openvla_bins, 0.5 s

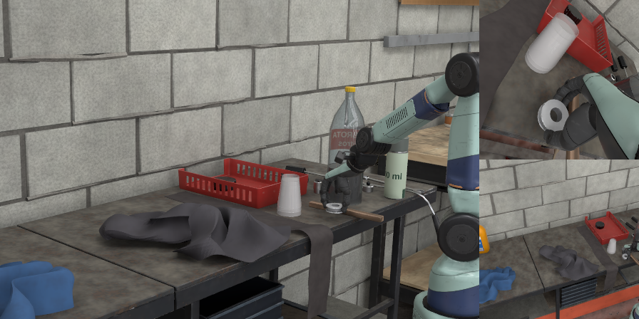R 275 132 2115, -3 97 22, -63 -19 75, 46, tips 15 14 124, 24 75 125, 6 74 125, -10 41 57, -22 41 52. Camera 1524, 2 -98 -22

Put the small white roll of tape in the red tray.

125 50 115 128 128 128 82 128 128 128 128 128 128 128 128 128 127 130 127 128 128 128
